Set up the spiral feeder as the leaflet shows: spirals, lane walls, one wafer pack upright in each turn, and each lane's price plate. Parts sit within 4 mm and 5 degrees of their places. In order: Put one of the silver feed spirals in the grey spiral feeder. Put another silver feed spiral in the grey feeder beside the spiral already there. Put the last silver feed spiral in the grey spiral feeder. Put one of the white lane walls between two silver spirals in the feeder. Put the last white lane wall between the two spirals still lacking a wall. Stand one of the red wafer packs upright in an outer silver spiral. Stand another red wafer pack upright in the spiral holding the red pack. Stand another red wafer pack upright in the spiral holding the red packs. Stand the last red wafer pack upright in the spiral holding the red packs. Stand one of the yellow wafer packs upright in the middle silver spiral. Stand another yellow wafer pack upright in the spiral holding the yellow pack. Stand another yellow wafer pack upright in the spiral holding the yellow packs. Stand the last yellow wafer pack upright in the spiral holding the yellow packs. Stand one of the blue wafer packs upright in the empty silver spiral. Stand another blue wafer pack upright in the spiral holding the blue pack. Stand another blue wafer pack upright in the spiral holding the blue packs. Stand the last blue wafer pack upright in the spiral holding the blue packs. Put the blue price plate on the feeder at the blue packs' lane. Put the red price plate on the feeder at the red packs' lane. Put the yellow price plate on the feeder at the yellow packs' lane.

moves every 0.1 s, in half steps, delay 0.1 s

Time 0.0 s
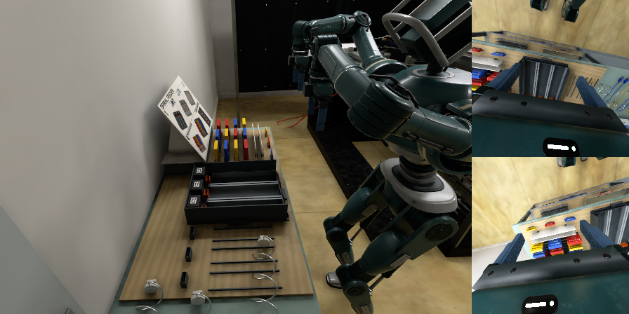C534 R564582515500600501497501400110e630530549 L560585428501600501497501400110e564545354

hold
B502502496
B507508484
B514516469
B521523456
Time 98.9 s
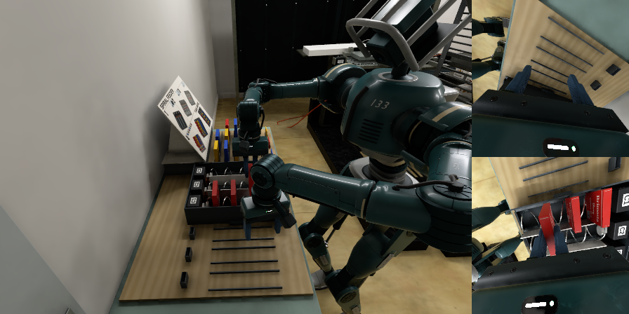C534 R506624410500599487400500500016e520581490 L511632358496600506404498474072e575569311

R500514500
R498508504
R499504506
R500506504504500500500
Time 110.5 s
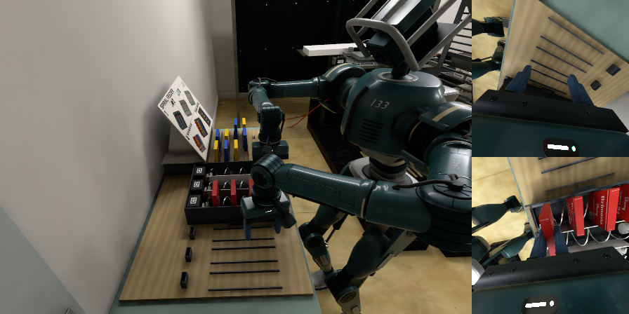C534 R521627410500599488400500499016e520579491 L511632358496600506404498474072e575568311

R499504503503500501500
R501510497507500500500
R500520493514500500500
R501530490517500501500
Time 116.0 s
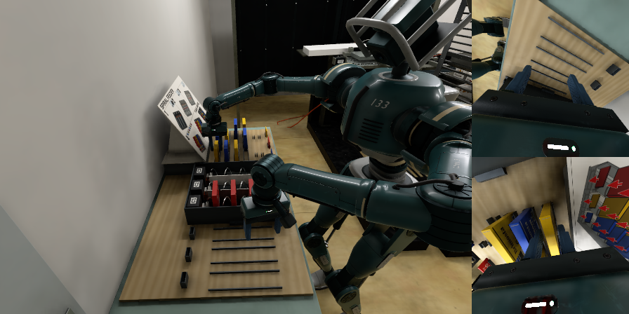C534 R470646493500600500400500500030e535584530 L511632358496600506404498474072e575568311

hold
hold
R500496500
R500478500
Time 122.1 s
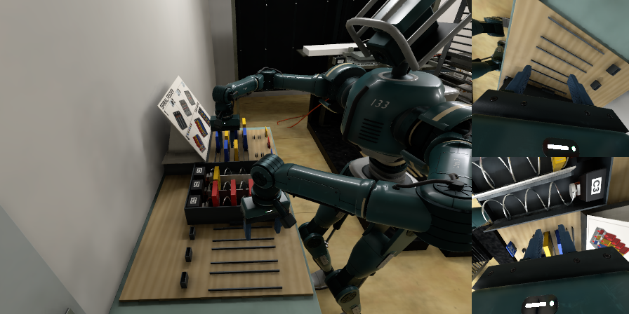C534 R486625470500600500400500500032e533577528 L511632358496600506404498474072e575568311

R531502606
R530506604
R523518582
R514534548
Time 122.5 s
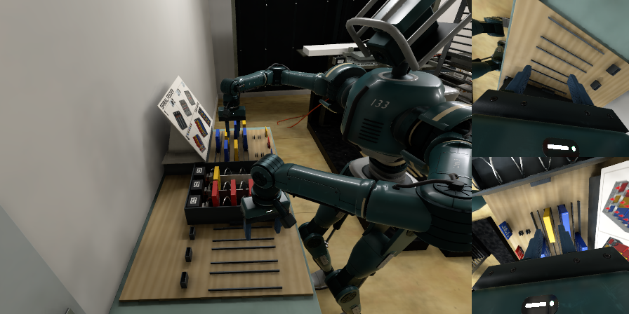C534 R492627491500600499400500500032e546578542 L511632358496600506404498474072e575568311

R506534520
R502518506
hold
hold
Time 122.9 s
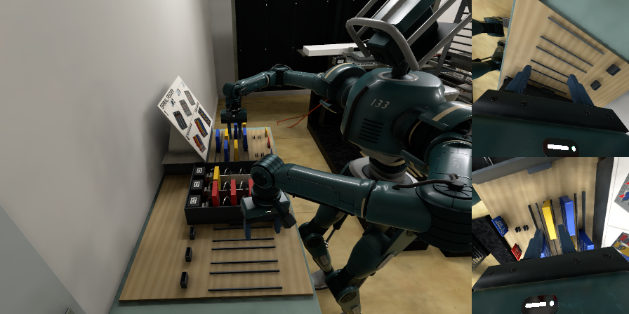C534 R493631493500600500400500500032e548579544 L511632358496600506404498474072e575568311

hold
hold
R500516500
R500534500
R500548500501500502500e500506500
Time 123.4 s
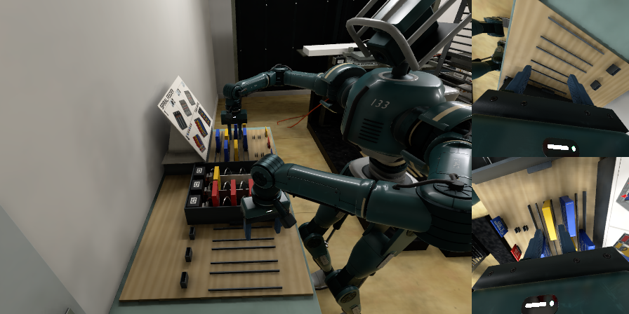C534 R493635493500600500400500500032e548580543 L511632358496600506404498474072e575568311

R500552500e500504500
R500546500
R500538500
R500522500
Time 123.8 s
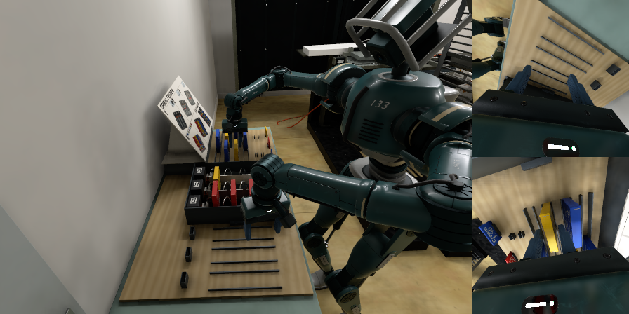C534 R493645493500600500400500500032e548582543 L511632358496600506404498474072e575568311

hold
hold
hold
R500500500500500500481
hold
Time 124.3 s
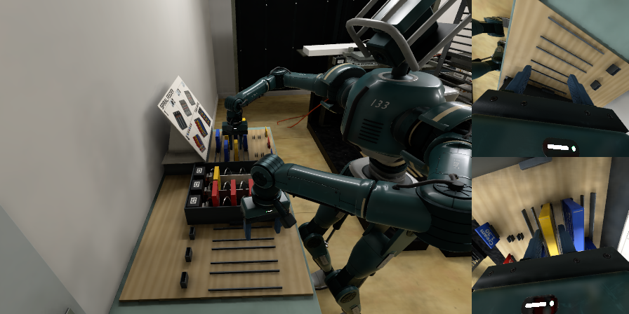C534 R493646493499600500400499500030e548582543 L511632358496600506404498474072e575568311

hold
hold
hold
hold
R500488500500500500496
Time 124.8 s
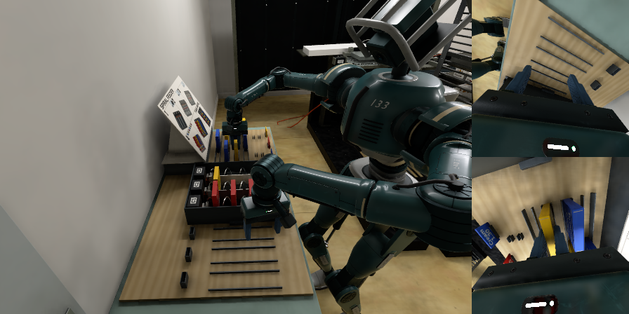C534 R493646493499600500400499500016e548582543 L511632358496600506404498474072e575568311

R500468500
R498444494
R498424482
R498416463499500498500
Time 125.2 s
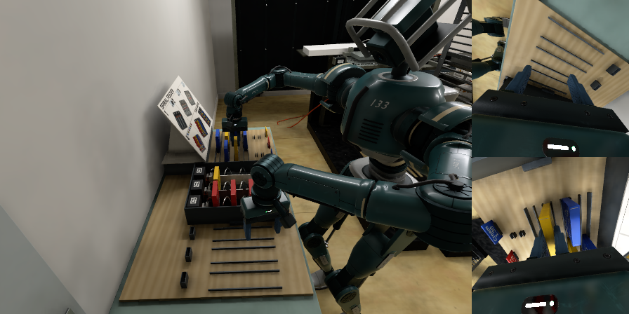C534 R493637493499600500400499500016e548579543 L511632358496600506404498474072e575568311

R496418441
R495434421499500498500
R493454403496500500500
R492474394493502500500
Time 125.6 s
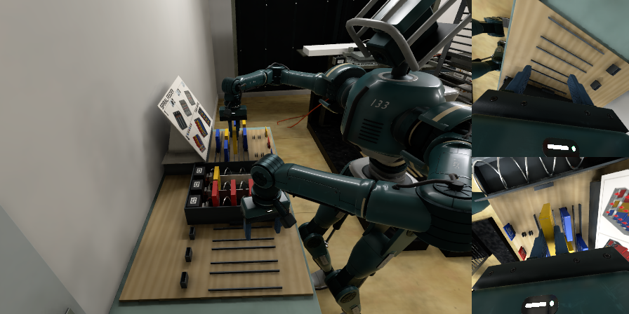C534 R492621479500600499400500500016e539576534 L511632358496600506404498474072e575568311

R494486390490502499500
R494490390491500501500e455494436
R494492390491500501500e459490431
R496496392491500501500
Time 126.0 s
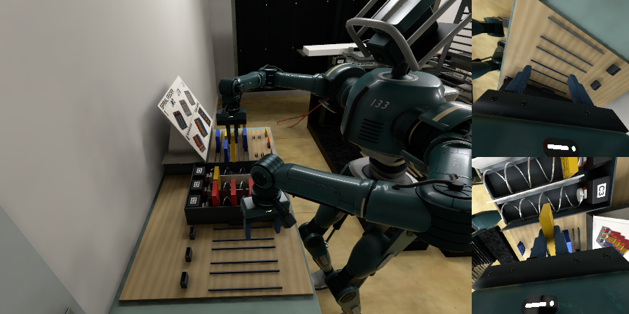C534 R491618455500600493400500500016e529574520 L511632358496600506404498474072e574568311

R494502397
R495508413496500500500
R497514431
R498516456
